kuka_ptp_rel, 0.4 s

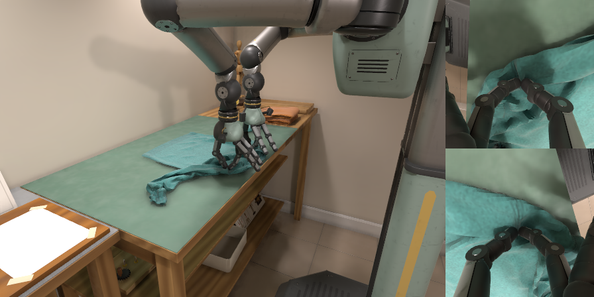R joints 91 21 -113 114 -69 -9 25, 411 -72 846, 1 0 -100, -91 40 -1, 0, tips 0 -12 146, 23 100 132, 0 5 148, -23 99 133. L joints 94 28 -118 118 -65 -9 9, 408 120 844, 0 0 -100, 98 21 0, 0, tips 0 10 146, 23 -99 132, 0 -5 148, -23 -99 132. Torso joints 756. Base. Camera 34 819 1207, 46 -81 -36, -87 -49 -1

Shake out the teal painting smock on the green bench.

R: PTP_REL {A1 0.32, A2 0.46, A3 0.22, A4 0.69, A5 -0.31, A6 0.21, A7 0.72}
R: SET_thumb({thumb_x 0.0, thumb_y 11.3, thumb_z -9.1})
R: SET_index({index_x 0.0, index_y -10.4, index_z 7.5})
R: SET_middle({middle_x 0.0, middle_y -13.4, middle_z -16.4})
R: SET_ring({ring_x 0.0, ring_y -8.3, ring_z 7.5})
L: PTP_REL {A1 0.36, A2 0.39, A3 0.22, A4 0.57, A5 -0.32, A6 0.24, A7 0.68}
L: GRIP(0.5)
L: SET_thumb({thumb_x 0.0, thumb_y -1.2, thumb_z -0.2})
L: SET_index({index_x 0.0, index_y 8.0, index_z 6.0})
L: SET_ring({ring_x 0.0, ring_y 8.0, ring_z 6.0})
